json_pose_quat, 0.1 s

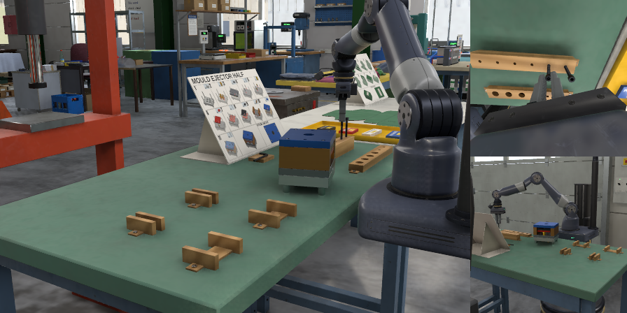R 429 -456 969, -1 0 -100, 34 -94 0, 12. Base. Camera -176 1190 1252, 52 -82 -23, -85 -53 -1
{"arm": {"position": [0.429, -0.456, 0.969], "rotation": [0.001, -0.985, -0.175, 0.003], "gripper": 0.012}, "base": [0.000, 0.000, 0.000]}

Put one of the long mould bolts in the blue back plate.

{"arm": {"position": [0.429, -0.456, 0.980], "rotation": [0.000, -0.985, -0.175, 0.002], "gripper": 0.000}}
